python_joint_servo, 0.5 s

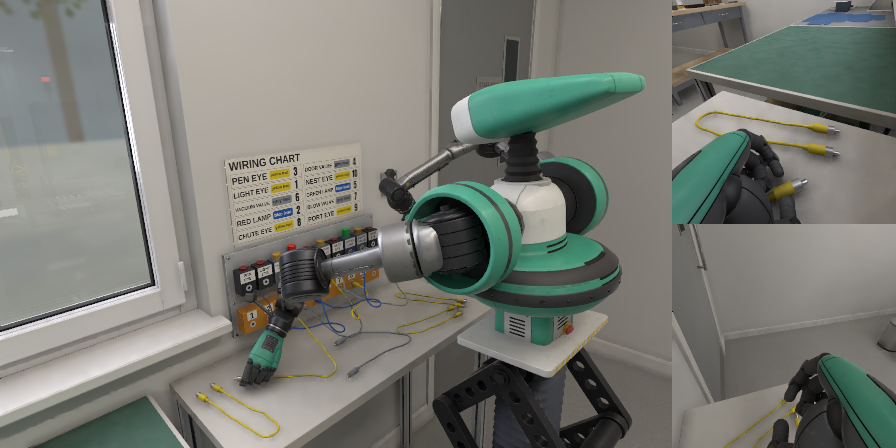R joints 125 24 -124 106 -83 109 25, 448 -197 282, 44 -30 -85, -57 -82 0, 10, tips 17 29 106, 17 65 108, 6 43 74, -10 40 66, -21 39 59. L joints 76 36 -112 65 -122 91 9, 511 412 5, 36 38 -85, 73 -68 0, 12, tips 17 -28 106, 17 -66 108, 6 -43 74, -10 -40 66, -21 -39 59. Torso joints 315. Base. Camera -371 810 666, 74 -61 -27, -65 -76 -5
right.servo_j([2.177, 0.413, -2.166, 1.849, -1.451, 1.902, 0.429])
right.gripper.move(0.010)
right.move_thumb(0.017, 0.029, 0.106)
right.move_index(0.017, 0.065, 0.108)
right.move_middle(0.006, 0.043, 0.074)
right.move_ring(-0.010, 0.040, 0.066)
right.move_little(-0.021, 0.039, 0.059)
left.servo_j([1.325, 0.635, -1.952, 1.136, -2.130, 1.595, 0.165])
left.gripper.move(0.012)
left.move_thumb(0.017, -0.028, 0.106)
left.move_index(0.017, -0.066, 0.108)
left.move_middle(0.006, -0.043, 0.074)
left.move_ring(-0.010, -0.040, 0.066)
left.move_little(-0.021, -0.039, 0.059)
torso.move(0.315)
base.move(0.000, 0.000, 0.000)

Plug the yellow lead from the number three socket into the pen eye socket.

right.servo_j([2.176, 0.412, -2.166, 1.847, -1.451, 1.902, 0.428])
right.gripper.move(0.011)
right.move_thumb(0.017, 0.029, 0.107)
right.move_index(0.017, 0.066, 0.108)
right.move_middle(0.006, 0.044, 0.074)
right.move_little(-0.021, 0.040, 0.059)
left.servo_j([1.304, 0.615, -1.954, 1.100, -2.132, 1.574, 0.163])
